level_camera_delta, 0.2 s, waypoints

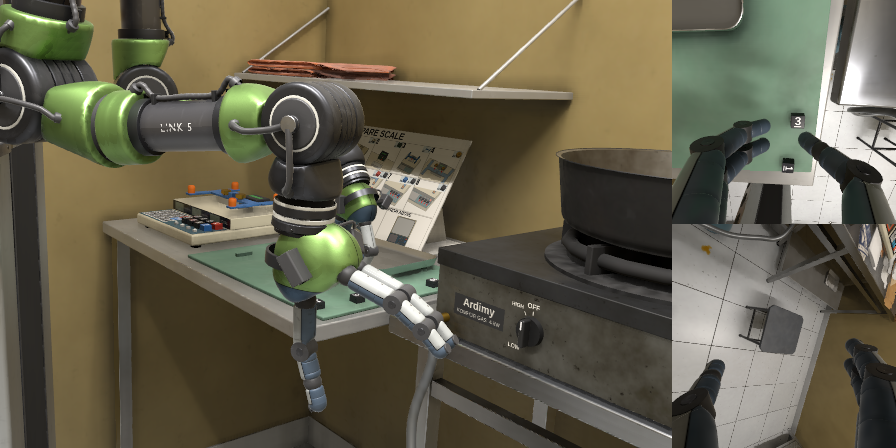R 49 273 625, 53 81 -26, 73 -59 -35, 126, tips 0 -75 146, 12 74 147, -12 74 147. L 45 353 1256, -2 100 1, 58 2 -81, 30, tips 0 24 145, 12 -23 147, -12 -23 147. Base. Camera 423, 1 21 98, 100 -5 0

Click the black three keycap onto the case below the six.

R500500500500500500500t500500500i500500500m500500500 L514508483498492498501t500501500i500500500m500500500 B500500500
